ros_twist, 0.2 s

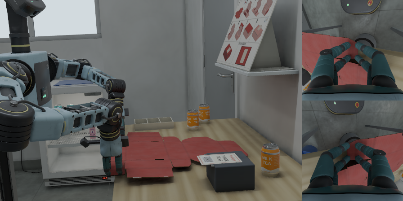R 352 -173 21, 1 37 -93, 0 93 37, 11, tips 19 -14 132, 19 13 131, -19 13 131, -19 -14 131. L 353 170 21, 0 -37 -93, 0 93 -37, 9, tips 18 13 131, 19 -13 131, -19 -13 131, -19 13 132. Base. Camera 429 -1242 433, 5 98 -18, 100 -6 -5

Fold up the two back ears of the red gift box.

right_twist: {linear: {x: 0.003, y: 0.002, z: 0.032}, angular: {x: 0.00, y: 0.00, z: 0.00}}
right_gripper: {position: 0.000}
right_thumb: {thumb_x: 0.000, thumb_y: 0.007, thumb_z: -0.004}
right_index: {index_x: 0.000, index_y: 0.000, index_z: 0.000}
right_middle: {middle_x: 0.000, middle_y: 0.000, middle_z: 0.000}
right_ring: {ring_x: 0.000, ring_y: 0.007, ring_z: -0.002}
left_twist: {linear: {x: 0.007, y: -0.002, z: 0.032}, angular: {x: 0.00, y: 0.00, z: 0.00}}
left_gripper: {position: 0.006}
left_thumb: {thumb_x: 0.000, thumb_y: 0.000, thumb_z: 0.000}
left_index: {index_x: 0.000, index_y: 0.000, index_z: 0.000}
left_middle: {middle_x: 0.000, middle_y: 0.000, middle_z: 0.000}
left_ring: {ring_x: 0.000, ring_y: 0.000, ring_z: 0.000}
cmd_vel: {linear: {x: 0.000, y: 0.000}, angular: {z: 0.00}}
